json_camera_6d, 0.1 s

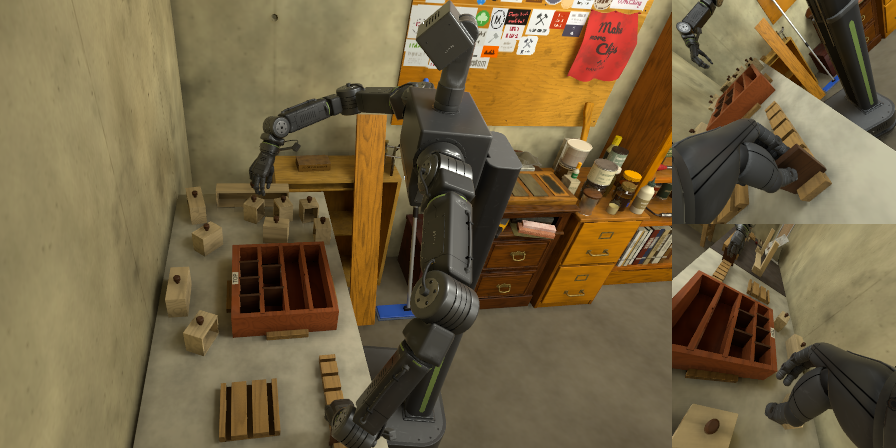R -231 -113 1486, -9 79 61, -38 54 -75, 30, tips 13 18 105, 20 61 105, 5 61 105, -8 34 55, -18 33 50. L 18 465 1042, -9 79 61, 16 61 -78, 3, tips 12 -31 104, 21 -46 106, 5 -46 105, -8 -34 53, -18 -33 48. Base. Camera 1068, 9 -79 -61
{"right": {"position": [-0.231, -0.113, 1.486], "rotation": [0.921, 0.300, -0.250, -0.379, 0.536, -0.754], "gripper": 0.030, "thumb": [0.013, 0.018, 0.105], "index": [0.020, 0.061, 0.105], "middle": [0.005, 0.061, 0.105], "ring": [-0.008, 0.034, 0.055], "little": [-0.018, 0.033, 0.050]}, "left": {"position": [0.018, 0.465, 1.042], "rotation": [0.983, -0.031, 0.179, 0.161, 0.610, -0.776], "gripper": 0.003, "thumb": [0.012, -0.031, 0.104], "index": [0.021, -0.046, 0.106], "middle": [0.005, -0.046, 0.105], "ring": [-0.008, -0.034, 0.053], "little": [-0.018, -0.033, 0.048]}, "base": [0.000, 0.000, 0.000]}

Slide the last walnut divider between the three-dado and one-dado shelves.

{"right": {"position": [-0.231, -0.113, 1.486], "rotation": [0.921, 0.300, -0.250, -0.379, 0.535, -0.755], "gripper": 0.030, "thumb": [0.013, 0.017, 0.104], "index": [0.020, 0.061, 0.105], "middle": [0.006, 0.061, 0.105], "ring": [-0.008, 0.034, 0.055], "little": [-0.018, 0.033, 0.050]}, "left": {"position": [0.022, 0.436, 1.020], "rotation": [0.983, -0.031, 0.179, 0.160, 0.611, -0.775], "gripper": 0.000, "thumb": [0.015, -0.052, 0.096], "index": [0.018, -0.034, 0.101], "middle": [0.004, -0.037, 0.101], "ring": [-0.008, -0.034, 0.051], "little": [-0.017, -0.033, 0.046]}, "base": [0.000, 0.000, 0.000]}
